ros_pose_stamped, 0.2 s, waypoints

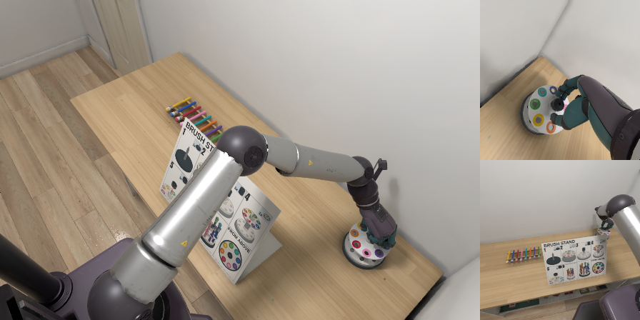R 683 -180 944, -1 1 -100, 9 -100 -1, 39, tips 14 20 124, 24 74 125, 6 74 125, -10 41 61, -22 39 56. Base. Camera 114 -273 1836, 39 48 -79, 78 -63 0
pose: {position: {x: 0.6831, y: -0.1802, z: 0.9441}, orientation: {x: -0.999, y: -0.047, z: 0.005, w: 0.003}}
gripper: {position: 0.0386}
thumb: {thumb_x: 0.0143, thumb_y: 0.0202, thumb_z: 0.1242}
index: {index_x: 0.0238, index_y: 0.0737, index_z: 0.1250}
middle: {middle_x: 0.0064, middle_y: 0.0739, middle_z: 0.1249}
ring: {ring_x: -0.0103, ring_y: 0.0412, ring_z: 0.0613}
little: {little_x: -0.0215, little_y: 0.0391, little_z: 0.0556}
base: {forward: 0.0000, left: 0.0000, turn_left: 0.000}

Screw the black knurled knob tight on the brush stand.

pose: {position: {x: 0.6828, y: -0.1802, z: 0.9444}, orientation: {x: -0.871, y: -0.492, z: 0.004, w: 0.003}}
gripper: {position: 0.0379}
thumb: {thumb_x: 0.0144, thumb_y: 0.0194, thumb_z: 0.1242}
index: {index_x: 0.0237, index_y: 0.0736, index_z: 0.1250}
middle: {middle_x: 0.0064, middle_y: 0.0731, middle_z: 0.1252}
ring: {ring_x: -0.0103, ring_y: 0.0414, ring_z: 0.0637}
little: {little_x: -0.0215, little_y: 0.0390, little_z: 0.0573}
base: {forward: -0.0003, left: 0.0002, turn_left: 0.000}
